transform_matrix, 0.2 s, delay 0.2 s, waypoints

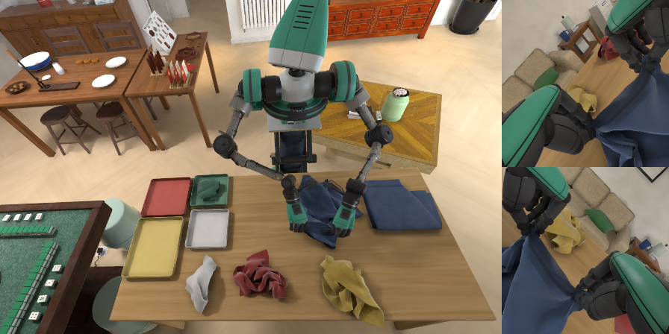R 584 -22 92, 16 4 -99, 96 23 17, 0, tips 17 39 123, 21 54 127, 3 48 126, -13 47 122, -27 49 109. L 607 116 92, 15 -8 -99, -87 46 -17, 0, tips 16 -37 124, 22 -50 126, 4 -48 126, -13 -47 122, -27 -49 109. Base. Camera 1022 -144 1108, -61 -8 -79, -1 100 -9
right matrix: -0.237 0.958 0.163 0.584 0.971 0.234 0.039 -0.022 -0.001 0.168 -0.986 0.092; gripper: 0.000; thumb: 0.017 0.039 0.123; index: 0.021 0.054 0.127; middle: 0.003 0.048 0.126; ring: -0.013 0.047 0.122; little: -0.027 0.049 0.109
left matrix: -0.470 -0.869 0.151 0.607 -0.882 0.463 -0.083 0.116 0.002 -0.172 -0.985 0.092; gripper: 0.000; thumb: 0.016 -0.037 0.124; index: 0.022 -0.050 0.126; middle: 0.004 -0.048 0.126; ring: -0.013 -0.047 0.122; little: -0.027 -0.049 0.109
base: 0.000 0.000 0.000

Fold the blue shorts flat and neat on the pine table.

right matrix: -0.237 0.965 0.113 0.591 0.972 0.236 0.021 -0.023 -0.006 0.114 -0.993 0.075; thumb: 0.021 0.076 0.102; index: 0.018 0.027 0.114; middle: 0.006 0.036 0.119
left matrix: -0.471 -0.876 0.101 0.613 -0.882 0.468 -0.051 0.115 -0.002 -0.113 -0.994 0.072; thumb: 0.021 -0.076 0.102; index: 0.017 -0.025 0.112; middle: 0.005 -0.036 0.119
